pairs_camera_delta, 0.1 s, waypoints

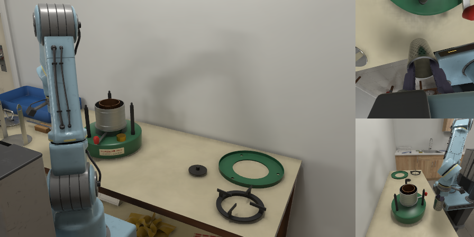R -418 28 1220, -1 91 41, 85 22 -47, 29. Camera 668, 1 -91 -41

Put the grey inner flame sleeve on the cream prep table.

position x=-2 y=+39 z=+16 rotation rx=+0.1 ry=+0.0 rz=-0.1 grip=+4
